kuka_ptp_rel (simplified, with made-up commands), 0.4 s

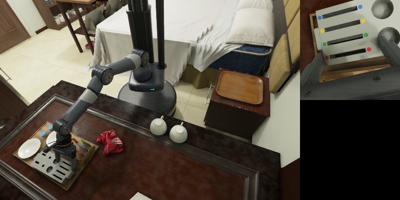R joints 27 79 21 7 51 -14, 773 -342 166, 49 -14 -86, -28 -96 0, 95. Torso joints 165. Base. Camera 1033 200 996, -65 -11 -75, -7 99 -8

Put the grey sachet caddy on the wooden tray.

PTP_REL {A1 -0.05, A2 -0.22, A3 -1.17, A4 -0.45, A5 1.88, A6 0.30}
GRIP(85.5)
